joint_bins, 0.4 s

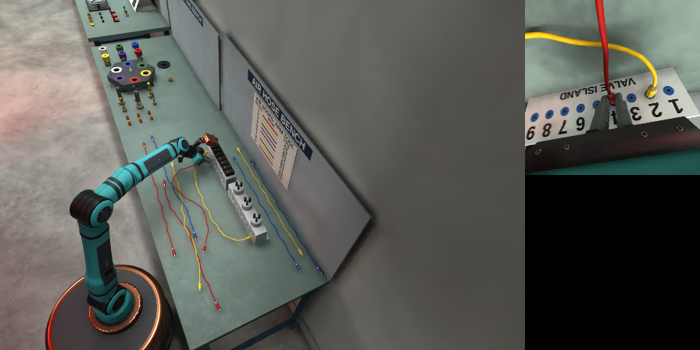R joints -26 10 100 -38 42 60, 819 265 60, 65 -14 -75, 21 98 0, 12. Base. Camera 204 -811 1450, 45 45 -77, 78 -62 9

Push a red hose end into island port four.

129 130 125 129 128 126 0 128 128 128
